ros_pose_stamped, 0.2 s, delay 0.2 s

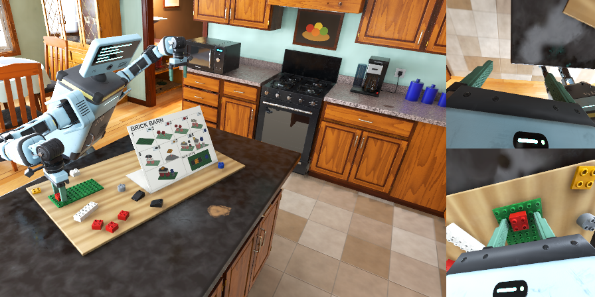R 263 -657 35, 0 0 -100, -85 53 0, 54. L 470 302 293, 0 0 -100, -47 -88 0, 110. Base. Camera 1017 -1569 831, -11 88 -47, 98 16 7
right_pose: {position: {x: 0.2633, y: -0.6568, z: 0.0346}, orientation: {x: -0.485, y: 0.874, z: 0.001, w: 0.001}}
right_gripper: {position: 0.0536}
left_pose: {position: {x: 0.4704, y: 0.3023, z: 0.2930}, orientation: {x: 0.970, y: -0.242, z: -0.001, w: 0.002}}
left_gripper: {position: 0.1100}
base: {forward: 0.0000, left: 0.0000, turn_left: 0.000}

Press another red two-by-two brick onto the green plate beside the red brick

right_pose: {position: {x: 0.2734, y: -0.6578, z: 0.0560}, orientation: {x: -0.463, y: 0.886, z: 0.001, w: 0.001}}
left_pose: {position: {x: 0.4707, y: 0.3022, z: 0.2932}, orientation: {x: 0.970, y: -0.242, z: -0.001, w: 0.002}}
base: {forward: 0.0000, left: 0.0000, turn_left: -0.001}
